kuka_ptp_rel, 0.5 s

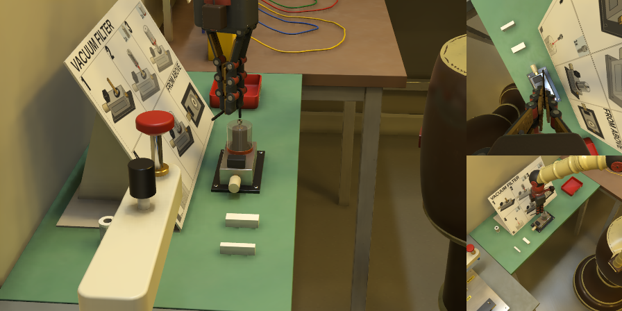R joints -37 10 40 82 3 48 -46, 479 358 141, -4 3 -100, 99 -15 -4, 3. Torso joints 255. Camera 76 1458 616, 31 -84 -44, -94 -33 -1

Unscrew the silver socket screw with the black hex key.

PTP_REL {A1 2.30, A2 0.24, A3 -0.45, A4 0.28, A5 -0.21, A6 -1.69, A7 40.56}
GRIP(0.0)
